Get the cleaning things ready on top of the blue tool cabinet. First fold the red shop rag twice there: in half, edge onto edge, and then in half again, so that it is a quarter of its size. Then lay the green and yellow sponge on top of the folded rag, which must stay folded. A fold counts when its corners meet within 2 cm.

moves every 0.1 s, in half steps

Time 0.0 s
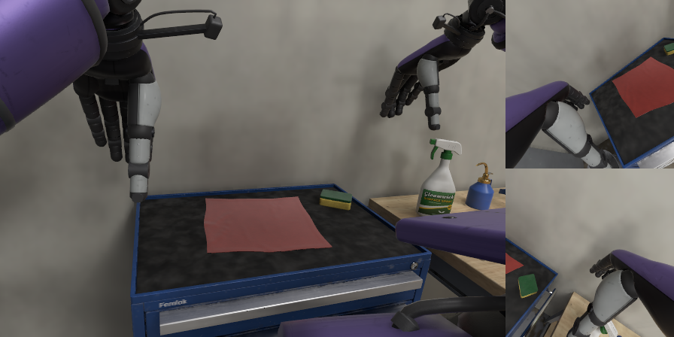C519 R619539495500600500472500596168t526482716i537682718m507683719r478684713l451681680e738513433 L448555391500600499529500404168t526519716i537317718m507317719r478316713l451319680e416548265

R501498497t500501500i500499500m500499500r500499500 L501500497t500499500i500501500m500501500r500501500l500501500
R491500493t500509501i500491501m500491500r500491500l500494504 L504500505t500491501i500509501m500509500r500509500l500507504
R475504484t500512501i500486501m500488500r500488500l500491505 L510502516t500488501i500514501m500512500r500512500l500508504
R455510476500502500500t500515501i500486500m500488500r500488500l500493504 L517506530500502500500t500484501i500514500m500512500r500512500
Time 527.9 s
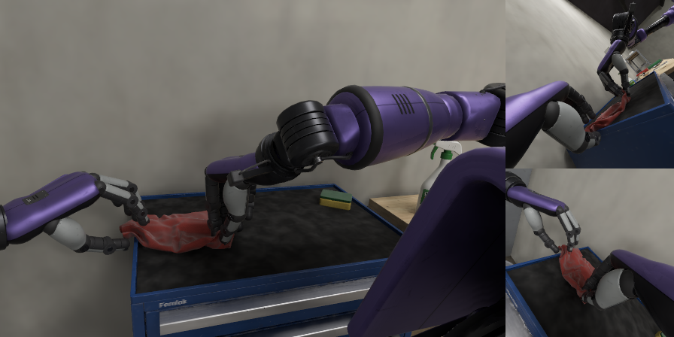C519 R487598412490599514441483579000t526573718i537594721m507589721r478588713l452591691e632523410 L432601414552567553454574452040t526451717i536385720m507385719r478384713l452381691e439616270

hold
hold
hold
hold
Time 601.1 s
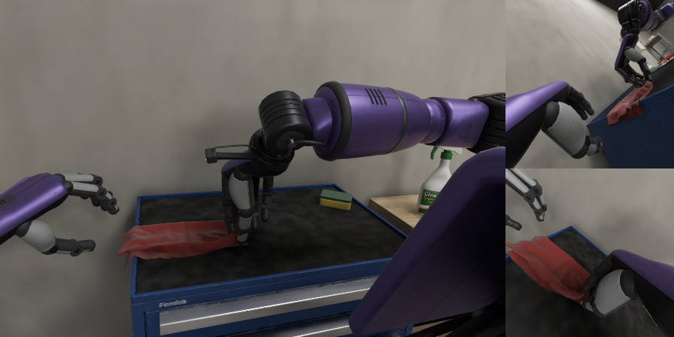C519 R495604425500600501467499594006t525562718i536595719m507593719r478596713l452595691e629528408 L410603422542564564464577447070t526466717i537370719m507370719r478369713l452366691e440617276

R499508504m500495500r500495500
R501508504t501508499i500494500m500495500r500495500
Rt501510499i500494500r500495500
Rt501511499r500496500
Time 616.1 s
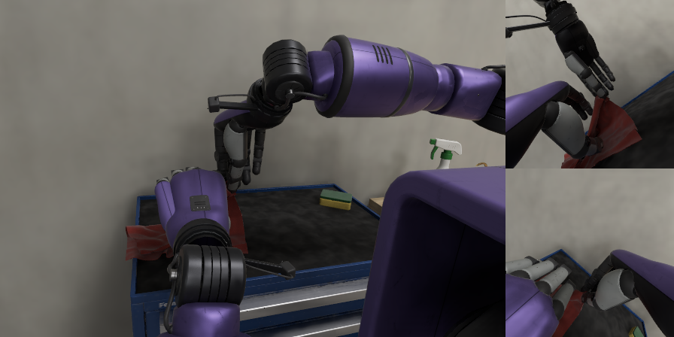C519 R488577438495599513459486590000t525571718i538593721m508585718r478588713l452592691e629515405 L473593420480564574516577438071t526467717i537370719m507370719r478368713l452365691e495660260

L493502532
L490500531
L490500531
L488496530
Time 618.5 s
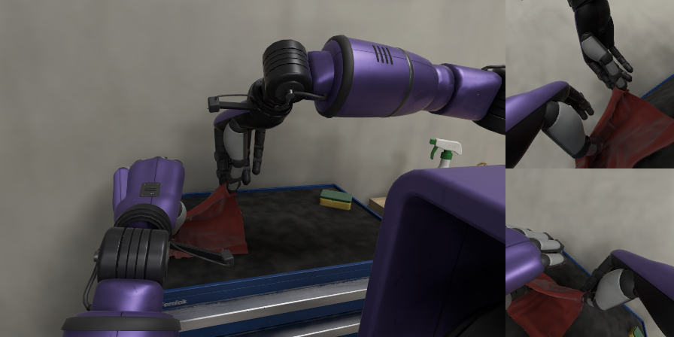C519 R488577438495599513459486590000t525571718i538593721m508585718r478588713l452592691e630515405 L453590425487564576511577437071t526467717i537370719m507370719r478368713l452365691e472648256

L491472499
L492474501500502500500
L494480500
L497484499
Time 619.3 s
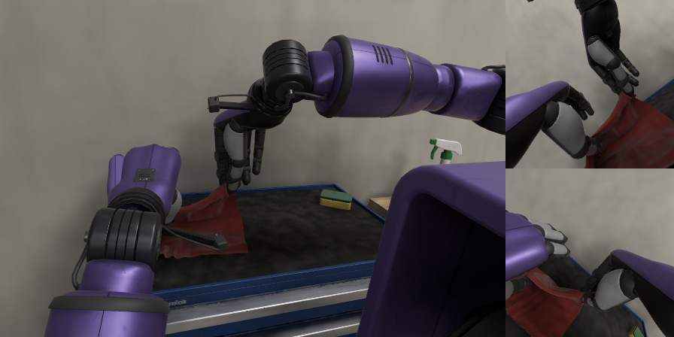C519 R488577438495599513459486590000t525571718i538593721m508585718r478588713l452592691e630515405 L452584426488565575510576436071t526467717i537370719m507370719r478368713l452365691e466644259

hold
L501496497
L501498497t500494500i500507500m500507500r500508500l500507500
L501502496t500489500i500511500m500512500r500512500l500512500
L500504494i500511500m500512500r500512500l500512500
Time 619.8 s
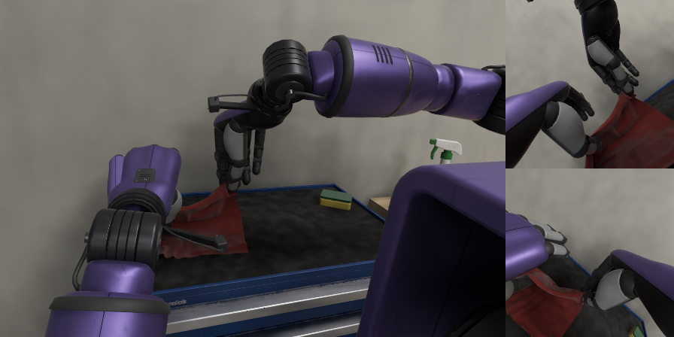C519 R488577438495599513459486590000t525571718i538593721m508585718r478588713l452592691e630515405 L452584426488565575510576436060t526462717i537376719m507376719r478375713l452371691e466644258

L500504494t500490500i500511500m500512500r500512500l500512500
L502506493t500491500i500511500m500512500r500512500l500512500
L501508491t500491500i500512500m500512500r500512500l500512500
L499506492t500490500i500512500m500512500r500512500l500512500
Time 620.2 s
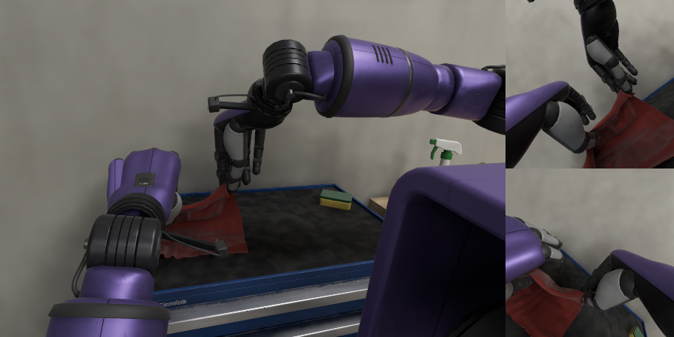C519 R488577438495599513459486590000t525571718i538593721m508585718r478588713l452592691e629515405 L452586425488564576510577436033t527450717i537390719m507392719r478391713l452387691e468645256

L499506492t500490500i500511500m500505500r500505500l500505500
L502506493t500490500i500505500m500505500r500505500l500506500
L502506493t500500499m500502500r500507500l500507500
L502506493t500494498i500505499m500506499r500509500l500509500
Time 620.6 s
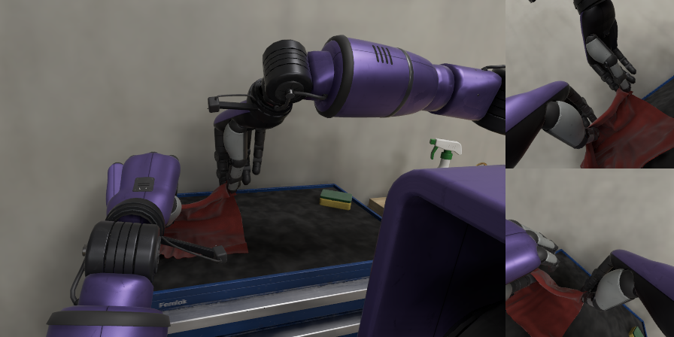C519 R488577438495599513459486590000t525571718i538593721m508585718r478588713l452592691e629515405 L452588424488564576510577437014t527440717i537399719m507399719r478399713l452396691e469646254

L500506494t499497500i500502500m500502500r500501500l501500500
L500506494t500498501i500501500l500497500
L499506492t500499501
L501506491t500498500i500502500m500502500r500503500l500503500
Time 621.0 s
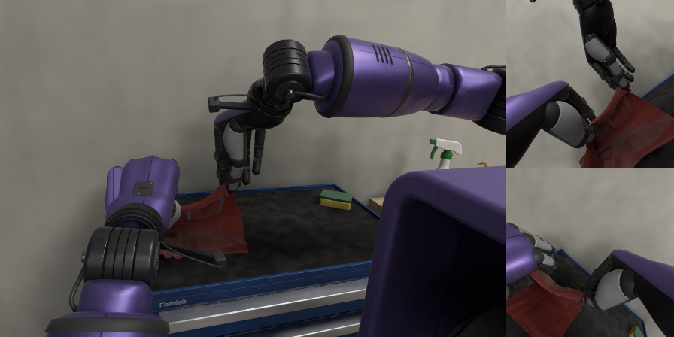C519 R488577438495599513459486590000t525571718i538593721m508585718r478588713l452592691e630515405 L452589423488564576510577436010t526438717i537401719m507402719r478401713l452397691e469646252

L501506491t501490497i500507498m500504499r500507500l500507500
L502506493t500498500i500499500m500499500r500499500l500499500
L500506494
L499506492
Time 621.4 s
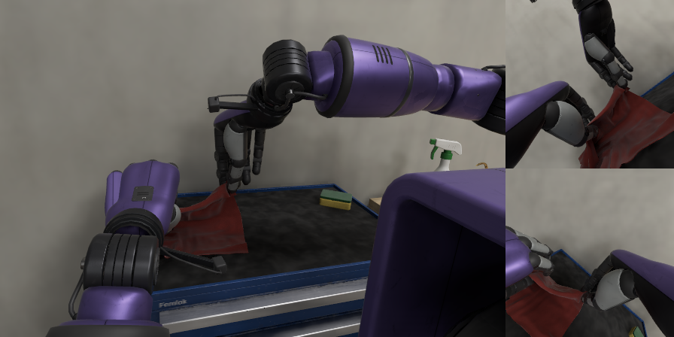C519 R488577438495599513459486590000t525571718i538593721m508585718r478588713l452592691e630515405 L452591422488564576510577436005t527434717i537402719m507402719r478402713l452398691e471646250

L499506492
L501506491
L502506493
L502506493
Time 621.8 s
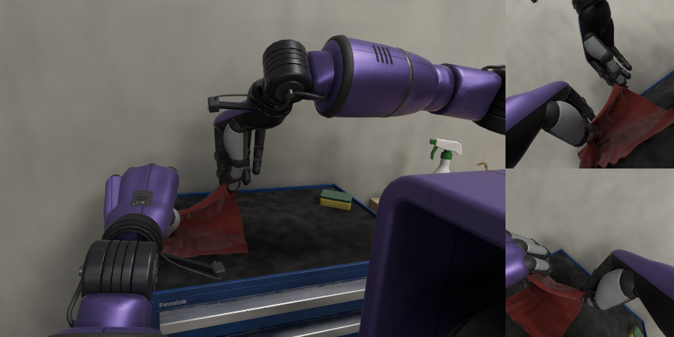C519 R488577438495599513459486590000t525571718i538593721m508585718r478588713l452592691e630515405 L452593420488564576510577437008t526435717i537401719m507401719r478400713l452397691e472647248

L500504494
L500502494
hold
hold
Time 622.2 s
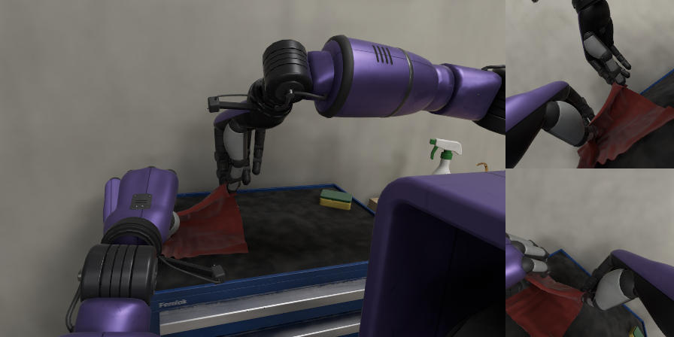C519 R488577438495599513459486590000t525571718i538593721m508585718r478588713l452592691e630515405 L452594420488564576510577436008t526435717i537401719m507401719r478400713l452397691e472647247

hold
L497498497
L490498495
L485498493
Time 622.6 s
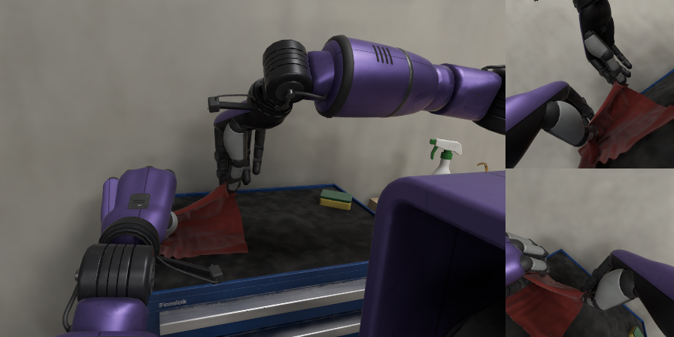C519 R488577438495599513459486590000t525571718i538593721m508585718r478588713l452592691e630515405 L451594420488564576510577436008t526435717i537401719m507401719r478400713l452397691e471646246

L483498494
L482498492
L482500492
L482498492
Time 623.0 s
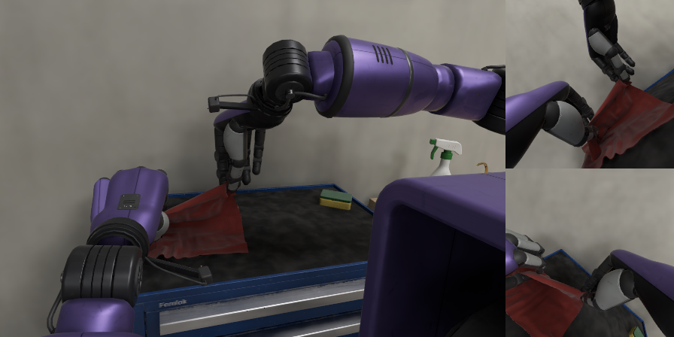C519 R488577438495599513459486590000t525571718i538593721m508585718r478588713l452592691e630515405 L447594419488564576510576436008t526435717i537401719m507401719r478400713l452397691e469644244

L483498494
L485498495
L487498494
L490498495
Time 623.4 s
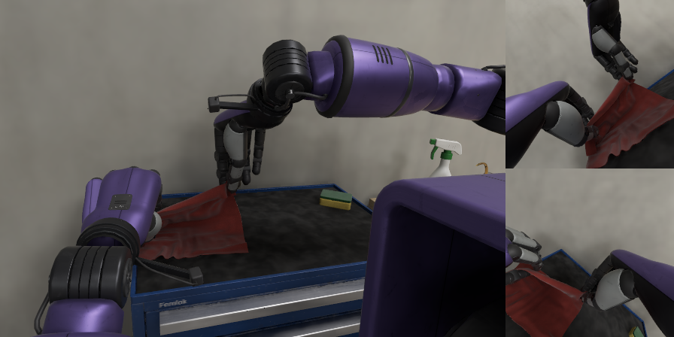C519 R488577438495599513459486590000t525571718i538593721m508585718r478588713l452592691e630515405 L443594418488564576510577436008t526435717i537401719m507401719r478400713l452397691e467643242

L494498496
hold
hold
L501498496
Le499504522
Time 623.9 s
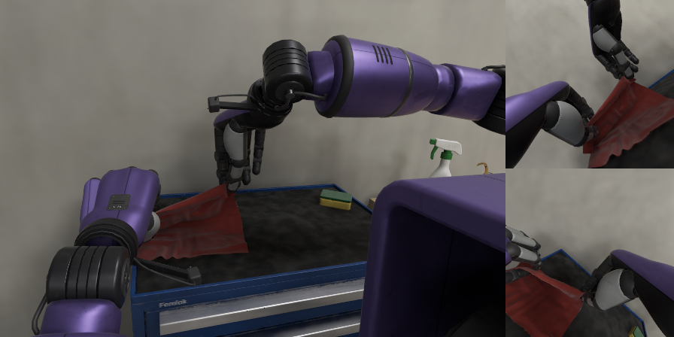C519 R488577438495599513459486590000t525571718i538593721m508585718r478588713l452592691e630515405 L443594418488564576510577436008t526435717i537401719m507401719r478400713l452397691e467642242

hold
hold
hold
L495498498
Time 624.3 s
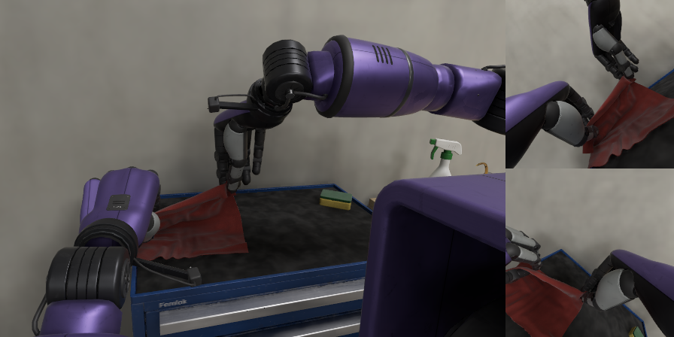C519 R488577438495599513459486590000t525571718i538593721m508585718r478588713l452592691e629515405 L443594418488564576510577436008t526435717i537401719m507401719r478400713l452397691e468643242

L490498495
L485498493
L485498493
L483498494
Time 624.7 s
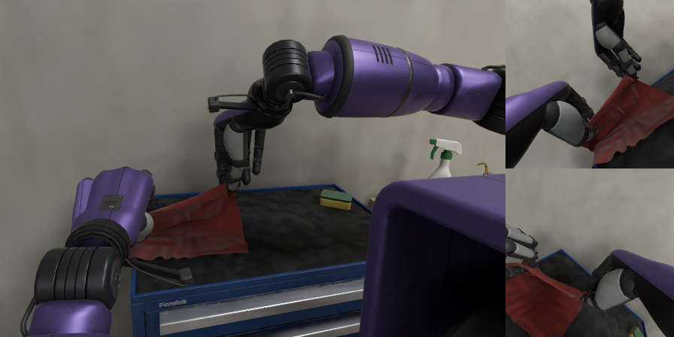C519 R488577438495599513459486590000t525571718i538593721m508585718r478588713l452592691e630515405 L439594417488564576510577436008t526435717i537401719m507401719r478400713l452397691e466641240

L483498494
L485498493
L487498494
L492498495
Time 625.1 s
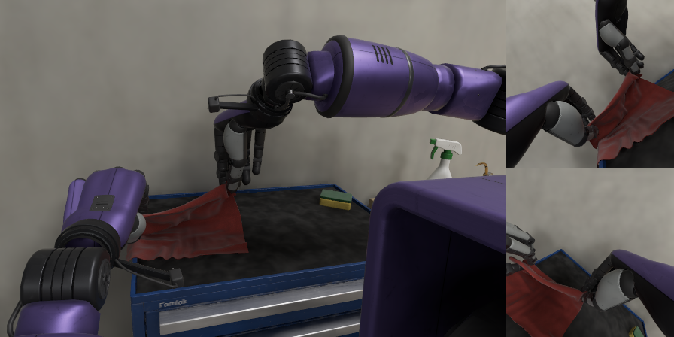C519 R488577438495599513459486590000t525571718i538593721m508585718r478588713l452592691e630515405 L436594416488564576510577436008t526435717i537401719m507401719r478400713l452397691e464639239

L494498496
hold
hold
hold
L501500496t500496500i500505500m500505500r500506500l500506500
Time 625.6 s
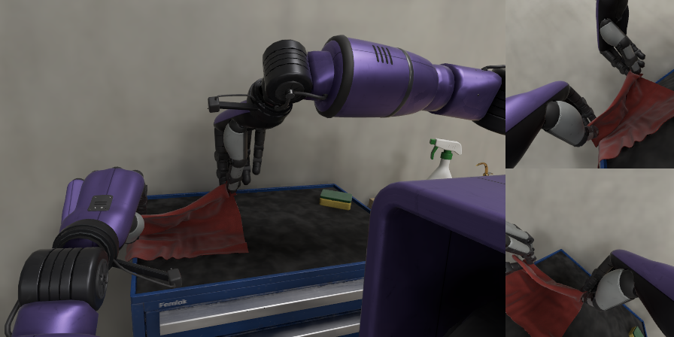C519 R488577438495599513459486590000t525571718i538593721m508585718r478588713l452592691e630515405 L436594416488564576510576436008t526435717i537401719m507401719r478400713l452397691e464639238

L500502494
Lt500496500i500505500m500506500r500506500l500506500
Lt500496500i500505500m500506500r500506499l500506500
Li500505500m500506500r500506500l500506500
